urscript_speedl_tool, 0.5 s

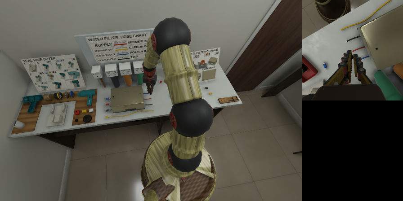R -5 840 587, 1 100 0, -96 1 26, 4. Head -32 59. Camera 994, 0 86 51, 100 0 0

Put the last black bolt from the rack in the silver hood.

speedl(in_tool([0.030, 0.131, 0.017, 0.01, 0.00, -0.79]), a=5)
rq_move(255)
set_head([0.00, 0.00])
